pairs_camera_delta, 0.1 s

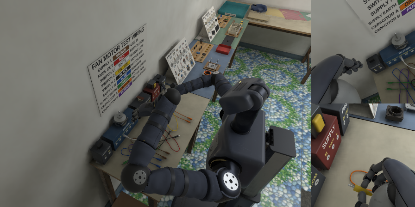R 53 1 1515, -51 59 63, 55 -34 76, 1, tips 18 35 106, 20 55 108, 7 46 62, -10 43 56, -22 42 50. L -35 78 943, -1 71 70, 93 27 -25, 96, tips 15 12 123, 21 -106 124, 4 -106 125, -13 -107 122, -28 -104 102. Camera 1166, 1 -71 -70

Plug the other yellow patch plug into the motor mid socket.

R: position x=-25 y=+23 z=-29 rotation rx=-1.4 ry=-2.6 rz=-1.6 grip=-1 thumb thumb_x=+1 thumb_y=+10 thumb_z=-5 index index_x=+1 index_y=-9 index_z=-6 middle middle_x=+0 middle_y=+0 middle_z=+0 ring ring_x=+0 ring_y=+0 ring_z=+0 little little_x=+0 little_y=+0 little_z=+0 | L: position x=+0 y=+0 z=+0
